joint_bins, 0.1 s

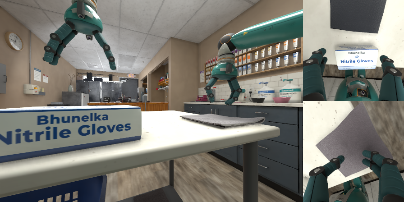R joints 124 108 -83 99 -68 92 -38, 470 -436 933, 4 13 -99, -54 -83 -13, 43, tips 0 -31 146, 12 29 146, -12 29 146. L joints 133 46 -58 83 -75 115 -17, 504 53 1039, 0 0 -100, 0 -100 0, 126, tips 0 75 145, 12 -74 147, -12 -74 147. Torso joints 333. Head -20 0. Camera 173 -30 927, 94 -33 0, -33 -94 0

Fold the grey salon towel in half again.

127 128 129 125 130 129 113 90 128 128 128 128 128 128 128 128 128 128 128 128 128 128 128 128 255 128 128 128 128 128 128 128 128 128 128 128 128
